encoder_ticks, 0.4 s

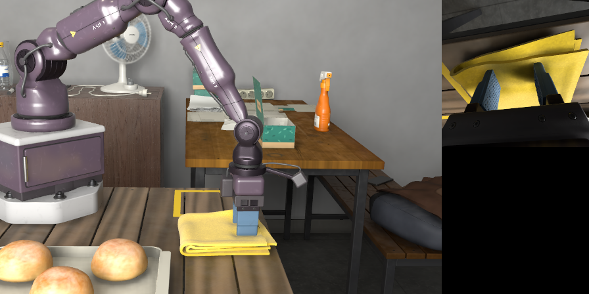R joints -17 58 7 90 -11 32 -17, 416 171 28, 0 0 -100, 73 -69 0, 52. Camera 1025 -605 417, -64 73 -24, 75 66 3
1853,2710,2127,3076,1926,2414,1857,52

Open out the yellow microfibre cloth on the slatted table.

1763,2647,2073,3111,1924,2427,1964,52
